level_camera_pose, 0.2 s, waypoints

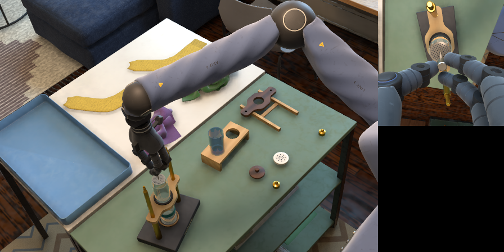R -253 1243 983, 2 100 0, 80 -2 -60, 2, tips 0 -14 177, 15 14 179, -15 6 176. Camera 1576, -8 73 67, 99 11 0
R437811496502600500580498440002t500500500i500500500m500500500

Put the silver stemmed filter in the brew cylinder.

R437812496504600500580497440000t500505498i500492497
